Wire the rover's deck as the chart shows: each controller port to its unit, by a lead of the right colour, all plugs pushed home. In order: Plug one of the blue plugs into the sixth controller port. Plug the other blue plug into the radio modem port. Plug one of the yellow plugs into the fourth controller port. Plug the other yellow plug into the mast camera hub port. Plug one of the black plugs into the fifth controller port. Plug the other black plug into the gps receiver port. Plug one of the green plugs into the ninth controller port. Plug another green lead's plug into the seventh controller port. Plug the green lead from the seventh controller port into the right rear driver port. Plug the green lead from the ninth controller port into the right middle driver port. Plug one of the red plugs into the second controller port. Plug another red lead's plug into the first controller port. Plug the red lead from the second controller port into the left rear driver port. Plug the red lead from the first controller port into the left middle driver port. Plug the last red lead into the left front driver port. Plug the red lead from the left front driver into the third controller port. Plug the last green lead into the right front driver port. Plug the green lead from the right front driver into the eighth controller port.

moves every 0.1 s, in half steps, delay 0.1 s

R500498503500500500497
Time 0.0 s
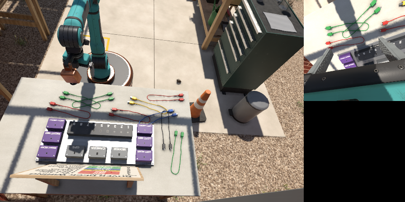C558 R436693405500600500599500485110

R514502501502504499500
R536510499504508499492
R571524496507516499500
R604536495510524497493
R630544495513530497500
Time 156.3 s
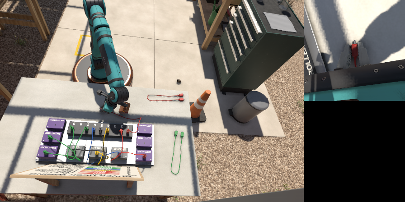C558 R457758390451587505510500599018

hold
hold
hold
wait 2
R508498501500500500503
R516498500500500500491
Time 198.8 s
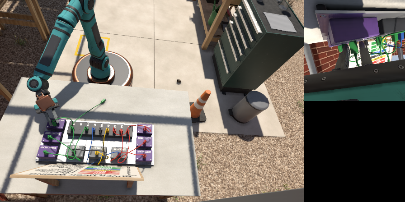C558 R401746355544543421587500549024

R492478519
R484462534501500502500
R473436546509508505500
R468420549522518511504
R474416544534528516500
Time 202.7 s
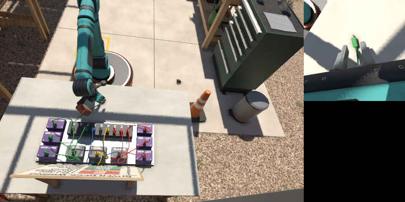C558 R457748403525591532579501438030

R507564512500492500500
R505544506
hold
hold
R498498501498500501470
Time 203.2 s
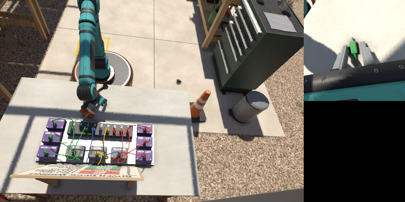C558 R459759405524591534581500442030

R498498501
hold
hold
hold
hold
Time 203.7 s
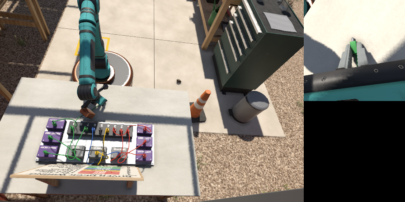C558 R459759404523592533581500442013

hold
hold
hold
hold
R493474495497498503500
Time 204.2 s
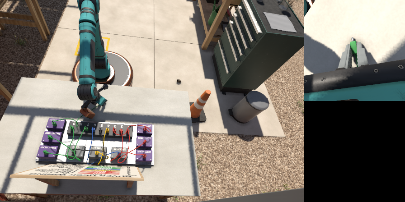C558 R459759404523592533581500442013

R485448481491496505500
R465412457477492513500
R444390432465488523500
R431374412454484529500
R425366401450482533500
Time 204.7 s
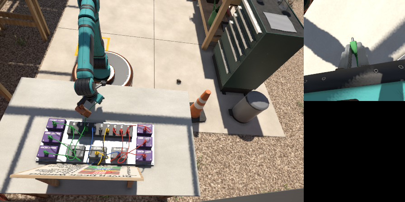C558 R455748399517595525584500445014

R424366400447480533500
R425368401446480531500
R425370401444480530500
R425370401442480527500
R425372399437480528500
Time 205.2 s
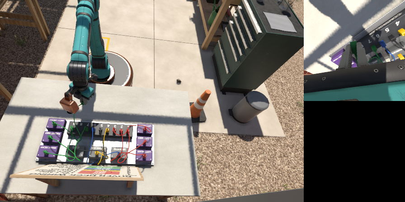C558 R440722378495599489590500457013

R429384398432478527500
R450438404425476528500
R476500416421476526500
R509570436424476523500
R530606455431478517500
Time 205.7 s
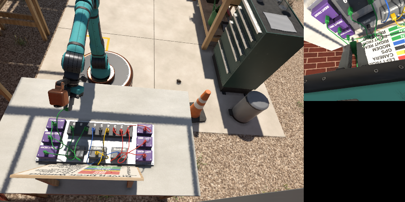C558 R427705356482577439596500473013

R536610471446482513500
R529594484459486507500
R519576492470488504500
R515564496477490503500
R513554497481492502500
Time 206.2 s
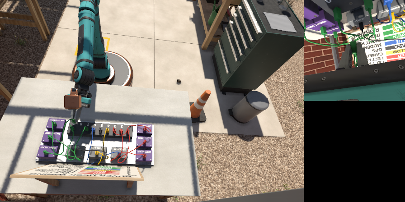C558 R432725350485551415599500483013

R512544496484494503500
R512544496486496501500
R507548496488496502500
R506548498
R503538500
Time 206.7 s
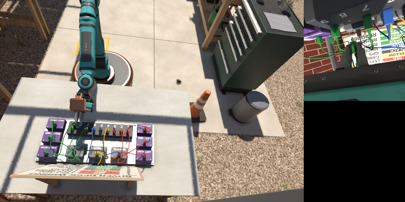C558 R435734349488542410599500486013

R503524500
R501512502
hold
hold
hold
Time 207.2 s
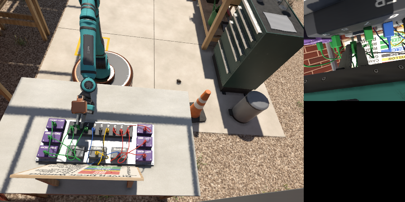C558 R435740349488541410599500487013

hold
R497502503
R495506504
R495510504
R497512503
R498512501
R498512501
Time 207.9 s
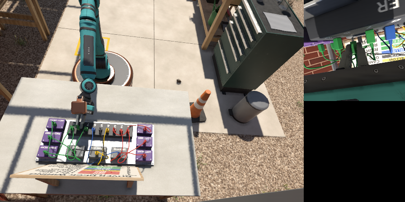C558 R435742349488541409599500487013

R500512503
R500512503
R501512504
R500516503500500500500
R497518500
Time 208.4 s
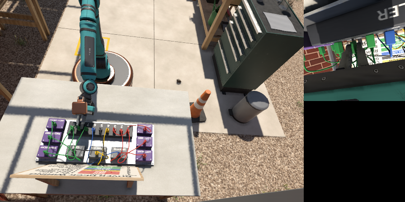C558 R435744349488540409599500487013

R497518500
R497518500
hold
hold
hold
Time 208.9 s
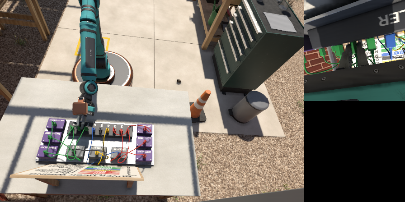C558 R435746350488539409599500487013

R496506501
R496502501503500500515
R496502501503500500511
R497498503
hold
R501492507
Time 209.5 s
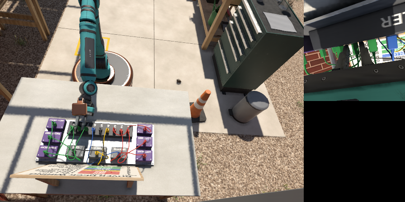C558 R434746349488541409599501487024

R502480519
R505464532500500500503
R507448541502500499500
R507442541504500499508
R504442533509500498500
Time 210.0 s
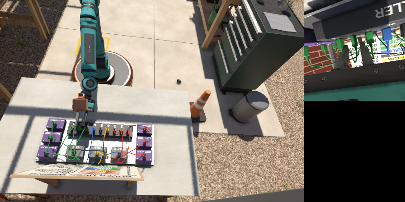C558 R435741354488541410599500487032

R501446527510500500500
R501448520512500498509
R502448522513500497500
R501442523516500497500
R501436527516500497500
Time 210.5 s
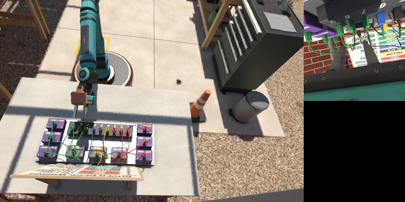C558 R436731359488547412599501487041

R501424536519500498512
R507404556527500496500
R510382579535498495512
R516374598539498494500
R518384601536498494505
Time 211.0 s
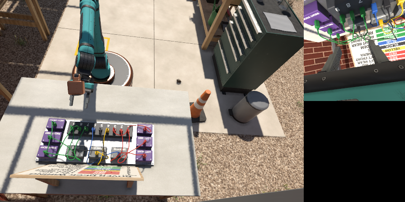C558 R436715367489561421599501487065

R514406590532500495500
R509430568523500497500
R504460540514500499500
hold
hold
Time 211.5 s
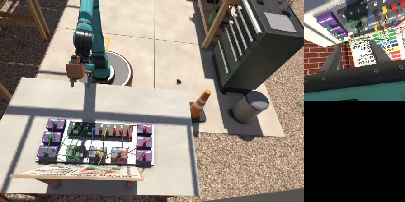C558 R438696384492576435599500488070

hold
hold
hold
hold
hold
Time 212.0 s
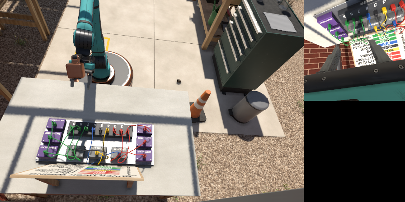C558 R438696384492576436599500488070

hold
hold
hold
hold
hold
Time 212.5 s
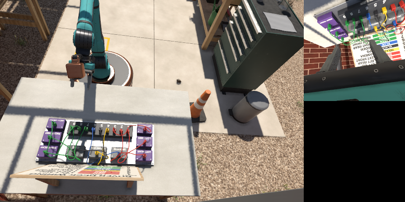C558 R438696384492576436599500488070

done
